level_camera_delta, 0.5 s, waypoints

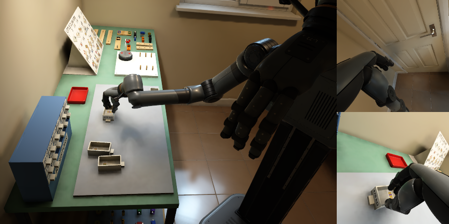R -188 745 968, -8 99 7, -77 -10 63, 20, tips 16 29 124, 25 65 125, 6 66 125, -13 41 66. L 160 232 302, 0 100 0, 75 0 66, 96, tips 17 13 122, 29 -106 123, 6 -107 125, -18 -107 121. Camera 812, 6 61 79, 99 -11 0

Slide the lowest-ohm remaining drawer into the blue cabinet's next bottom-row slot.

R491503484500567500500t500500500i500501500m500499500r500500500 L500500500
